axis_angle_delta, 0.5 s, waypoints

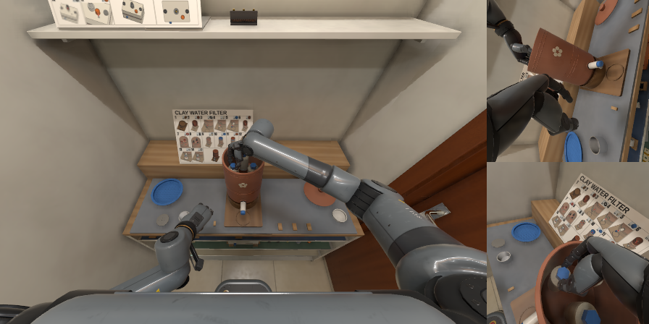R 575 41 331, -28 16 -95, 83 53 -16, 14, tips 17 23 124, 25 62 127, 6 44 75, -13 40 66. L 365 165 252, 34 30 -89, -81 58 -11, 20, tips 17 -21 124, 26 -72 125, 6 -44 74, -13 -40 66. Base. Head 0 50. Camera 128 1 875, 64 0 -77, 0 -100 0

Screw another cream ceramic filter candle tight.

right position: -0.3 -0.2 -0.2; rotation: 0.00 0.02 -1.00 16.6; gripper: 0.0; thumb: 0.2 2.0 -0.5; index: -0.2 -2.3 -0.9; middle: 0.0 0.0 -0.3; ring: 0.0 0.0 -0.3
left position: 0.0 0.0 0.0; gripper: 2.0; thumb: 0.0 0.1 0.0; index: 0.0 -0.1 0.0; middle: 0.0 0.0 0.0; ring: 0.0 -0.1 -0.1
base: 0.0 0.0 0.0
head: 0.2 0.0
